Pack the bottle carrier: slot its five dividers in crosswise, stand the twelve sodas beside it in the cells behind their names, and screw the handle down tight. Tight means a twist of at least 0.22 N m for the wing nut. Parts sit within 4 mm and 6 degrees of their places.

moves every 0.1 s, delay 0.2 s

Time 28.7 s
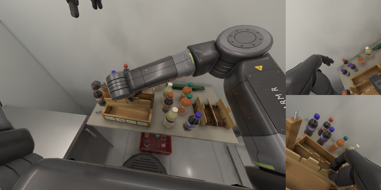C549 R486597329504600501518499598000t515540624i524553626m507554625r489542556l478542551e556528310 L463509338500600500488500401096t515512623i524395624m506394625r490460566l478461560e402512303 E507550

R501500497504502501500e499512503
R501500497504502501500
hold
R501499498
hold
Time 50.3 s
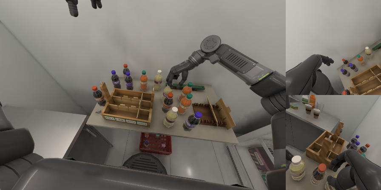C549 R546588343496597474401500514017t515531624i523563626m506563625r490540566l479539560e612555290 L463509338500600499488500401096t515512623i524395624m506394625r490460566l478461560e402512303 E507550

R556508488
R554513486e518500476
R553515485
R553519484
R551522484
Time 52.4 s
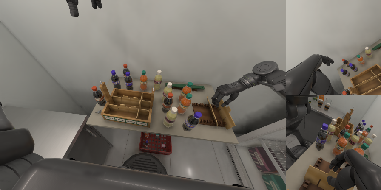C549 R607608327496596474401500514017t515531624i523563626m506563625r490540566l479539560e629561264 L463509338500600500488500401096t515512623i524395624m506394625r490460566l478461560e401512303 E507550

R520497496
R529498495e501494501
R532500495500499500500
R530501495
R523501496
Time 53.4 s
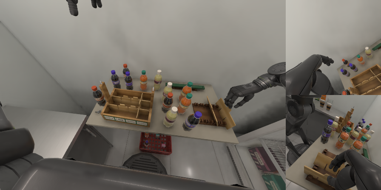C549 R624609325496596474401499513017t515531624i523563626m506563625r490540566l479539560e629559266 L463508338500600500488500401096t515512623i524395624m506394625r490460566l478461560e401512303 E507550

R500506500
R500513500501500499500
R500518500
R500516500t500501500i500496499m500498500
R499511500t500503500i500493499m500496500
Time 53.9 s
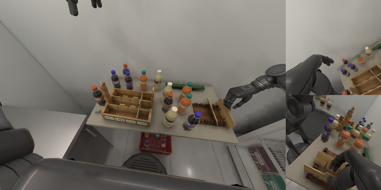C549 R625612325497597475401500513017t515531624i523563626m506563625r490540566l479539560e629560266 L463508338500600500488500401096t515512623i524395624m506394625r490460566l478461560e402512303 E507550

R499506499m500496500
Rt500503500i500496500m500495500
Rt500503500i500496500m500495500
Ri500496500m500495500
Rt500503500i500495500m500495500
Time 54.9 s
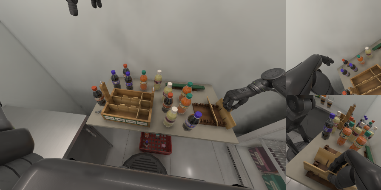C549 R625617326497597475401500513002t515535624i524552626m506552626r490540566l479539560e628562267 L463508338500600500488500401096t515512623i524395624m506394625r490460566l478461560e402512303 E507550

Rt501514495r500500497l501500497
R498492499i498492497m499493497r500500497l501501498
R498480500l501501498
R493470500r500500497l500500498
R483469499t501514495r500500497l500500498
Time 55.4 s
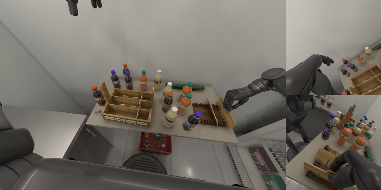C549 R625615325497597475401500513000t515538623i523552625m506552625r490540562l479540556e628562266 L463508338500600500488500401096t515512623i524395624m506394625r490460566l478461560e402512303 E507550

R470468500500501500500
R459467501r500501497l500501498e504488493
R452465501
R449465500
R449466500500501500500r500501499l500501498
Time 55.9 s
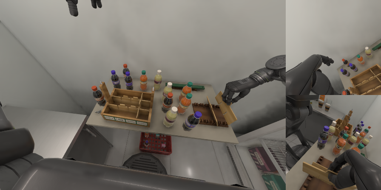C549 R612600326497597475401501514000t515538623i523552625m506552625r490540558l479541553e630558264 L463509338500600500488500401096t515512623i524395624m506394625r490460566l478461560e401512303 E507550

R450466499
R450466500
R449468502499500500500r499502499
R447468503e490488521
R446469502500501499500
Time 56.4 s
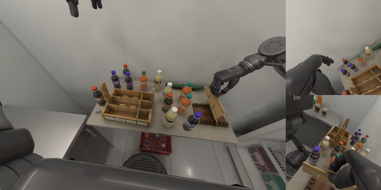C549 R587583327498597475401501514000t515538623i523552625m506552625r490541556l478542551e630554266 L463509339500600499488499401096t515512623i524395624m506394625r490460566l478461560e401512304 E507550

R447470501
R447469500
R447469501
R447472501e478484528
R446475503500501500500e477483526
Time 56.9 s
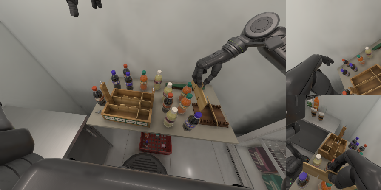C549 R561568328499597474401503515000t515538623i523551625m506552625r490543556l478542551e624548277 L463509338500600500488500401096t515512623i524395624m506394625r490460566l478461560e402512303 E507550

R445477503
R442479504
R440482504
R439487504500501500500e462485527
R441495503e462487524
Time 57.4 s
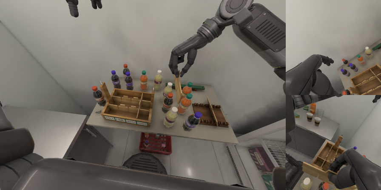C549 R533557330499597474401503516000t515538623i523551625m506552625r490543556l478542551e610540291 L463509338500600500488500401096t515512623i524395624m506394625r490460566l478461560e402512303 E507550

R443505503e462492522
R446517504
R451528505501501500500
R457537505
R462544505
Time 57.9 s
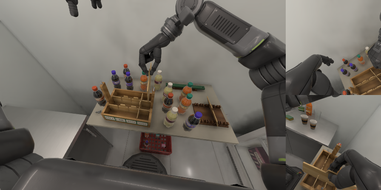C549 R504559333499596474401504516000t515538623i523551625m506552625r490543556l478542551e592536303 L463509338500600500488500401096t515512623i524395624m506394625r490460566l478461560e402512303 E507550

R468548506500500500500e477521510
R473550506
R474550506501501500500
R477546504501501500500
R483538502
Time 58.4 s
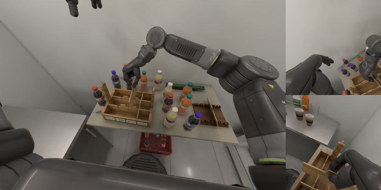C549 R486582336500596473402505517000t515538623i523551625m506552625r490543556l478542551e578545310 L463509338500600500488500401096t515512623i524395624m506394625r490460566l478461560e402512303 E507550

R491527501
R497513500
hold
R502499499
hold
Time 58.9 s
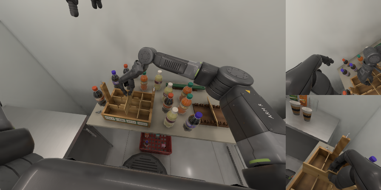C549 R479597338500597474402505518000t515538623i523551625m506552625r490543556l478542551e571555311 L463509338500600500488500401096t515512623i524395624m506394625r490460566l478461560e402512303 E507550

R501499499
hold
hold
R502499498
hold
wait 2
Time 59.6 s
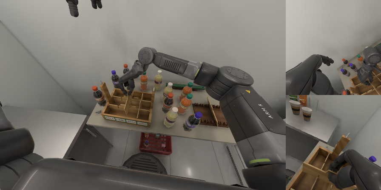C549 R480597338500597474402505518000t515538623i523551625m506552625r490543556l478542551e572555311 L463509338500600500488500401096t515512623i524395624m506394625r490460566l478461560e402512303 E507550

R502499499500501502500
R502499499501502505500e509503498
R502500499501503507500
R502500499501503507500
hold
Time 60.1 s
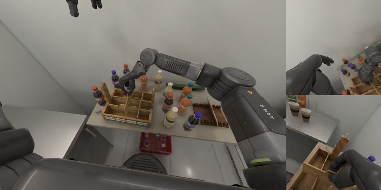C549 R480597338497597474402502519000t515538623i523551625m506552625r490543556l478542551e574555311 L463509338500600500488500401096t515512623i524395624m506394625r490460566l478461560e402512303 E507550

hold
hold
R500502498500500501500
R500505498
hold
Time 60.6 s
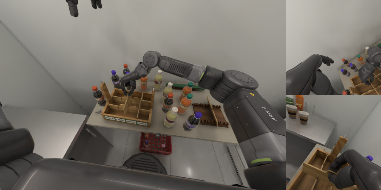C549 R480597338490596475402496522000t515538623i523551625m506552625r490543556l478542551e576557310 L463509338500600500488500401096t515512623i524395624m506394625r490460566l478461560e402512303 E507550

hold
R501499499
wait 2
R501500498
R501503498
R502505499501499501500
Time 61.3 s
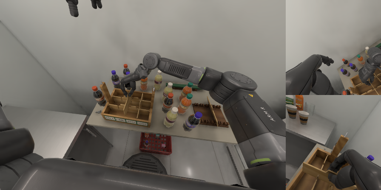C549 R479599338490596475402495522000t515538623i523551625m506552625r490543556l478542551e577559310 L463509338500600500488500401096t515512623i524395624m506394625r490460566l478461560e402512303 E507550

R502505499
R502504499
R501504499
R501504500
R501504500
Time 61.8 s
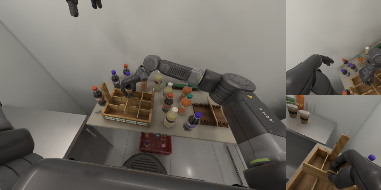C549 R480601338489596476402494521000t515538623i523551625m506552625r490543556l478542551e577560309 L463509338500600500488500401096t515512623i524395624m506394625r490460566l478461560e402512303 E507550

R501504499
R500505498
R500505498
R501505498
R501506499t502513496
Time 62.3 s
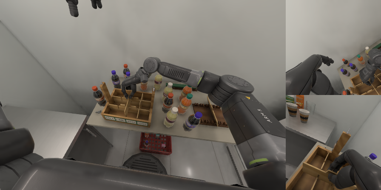C549 R480604338489596476402494521000t515538623i523551625m506552625r490543556l478542551e577562309 L463509338500600500488500401096t515512623i524395624m506394625r490460566l478461560e402512303 E507550

R501506499
R501505499
R501504498
R500505498
R500504498
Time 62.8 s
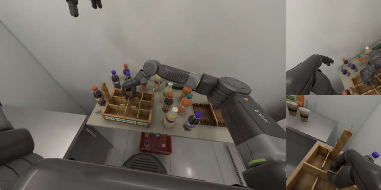C549 R480607338489596476402494521000t515538624i523552625m506552625r490543556l478542551e576564309 L463509338500600500488500401096t515512623i524395624m506394625r490460566l478461560e402512303 E507550

R501503498
Re499498501
R501499499
hold
hold
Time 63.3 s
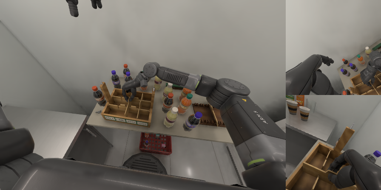C549 R479610338489596476402494521000t515538624i524552625m506552625r490543556l478542551e577565309 L463509338500600500488500401096t515512623i524395624m506394625r490460566l478461560e402512303 E507550

R502506498
R502513499
R502516499499501499500
R502513500t501510497i499494498m500495498
R502509500t500503499i500498499m500498499
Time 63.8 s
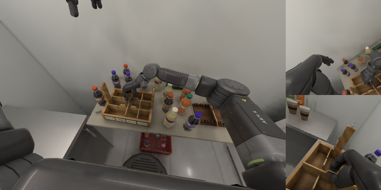C549 R480612338489596476402494521000t515538624i524552625m506552625r490543556l478542551e577566309 L463509338500600500488500401096t515512623i524395624m506394625r490460566l478461560e402512303 E507550

Rt500499500i500501500m500501500
R501500499t500499500
Rt500498500i500502500m500502500
Rt500498500i500503500m500502500
Rt500494500i500508500m500508500r500499501l500499501
Ri500508500m500508500r500499502l501497503
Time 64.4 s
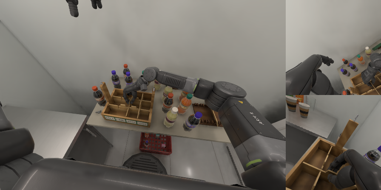C549 R480616338490596475402495522003t515536624i524553625m506554625r490543556l478542551e576568308 L463509338500600500488500401096t515512623i524395624m506394625r490460566l478461560e402512303 E507550

Rt500497500r500498506l500499504
Ri500503500r500499504l501498504
R501491499l501499505 L503506502501502500500t500495501i500508501m500506500e496502498
R501478499r500498503l501499504 L505517508501505500500t500489501i500514501m500511500e489505495
R506467501501499499500r500498503l500500503 L506531515500508500500t500489501i500514501m500512500e485510494
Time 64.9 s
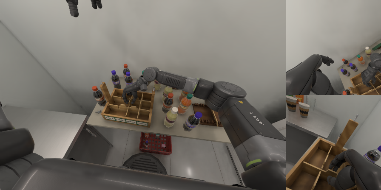C549 R480617338490596475402495522016t515530624i524561625m506562625r490541560l478540554e576568308 L463509338500600500488500401096t515512623i524395624m506394625r490460566l478461560e402512303 E507550

R515464502502498497500r500499503l500500502 L507541521500511500500t500487500i500511500m500512500e485518499
R529465505504498495500r500500502 L508547525500513500500t500488500i500511500m500512500e488526505
R544468508505498493500 L508548527500513500500t500487500i500511500m500512500e490531508
R555473510506497491500r500501501 L508548527500513500500t500487500i500511500m500512500
R558477509506497491500r500501501e529477490 L508547525501513500500t500488500i500511500m500512500
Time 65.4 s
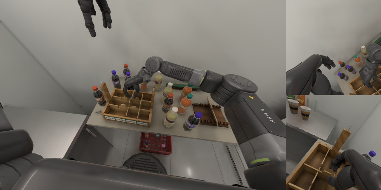C549 R486603340494597478402498520017t515531624i524562625m506562625r490539564l478539559e580560309 L466525347500600500473500404068t515496624i524414626m506411625r490460566l478461560e397519303 E507550

R558479506506497491500r500501501e530477488 L507547525501513499500t500490500i500505500m500510500
R557481503505497491500 L506548527501514499500t500498500i500504500m500505500
R557482501505496491500 L506549529500514499500t500498500i500502500m500503500
R558485500506496491500 L508550528500513500500t500498499i500503499
R558488497506497491500 L510549526501513500500t501486497i499508498m500507498r500499498l501500498
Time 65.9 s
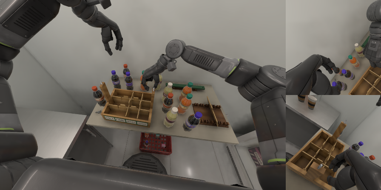C549 R514591344509599488402511516017t515531624i524562625m506562625r490540566l478539559e595548303 L469550361500600500451500413038t515480624i524427626m506427625r490460566l478461560e393534306 E507550

R559490494506497491500e531490476 L510548525501513500500t500499500i500501500m500501500r500499500l501500500
R560491492506497491500e530488474 L509546526501513500500t501491499i499504500m500505499r500500499l500500499
R559494491506497491500 L507544527501512500500t499506502i500496501m501497501r500500501l500500501
R558498489506497491500 L506541525501511499500
R559503488507497491500 L504533519501509499500t499506501r500500501
